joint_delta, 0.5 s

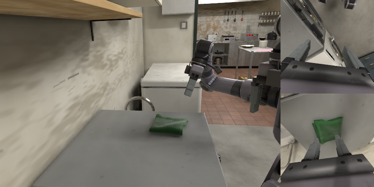R joints -53 78 104 124 -80 115 -108, 273 -465 152, 39 -6 -92, 70 66 25, 46. L joints 135 -11 -104 52 -41 101 -118, 398 -69 220, 0 0 -100, 0 100 0, 94. Torso joints 227. Camera 932 122 434, -54 -79 -31, -82 58 -4

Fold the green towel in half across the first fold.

R374501497485520497525494 L500500500499500501500500
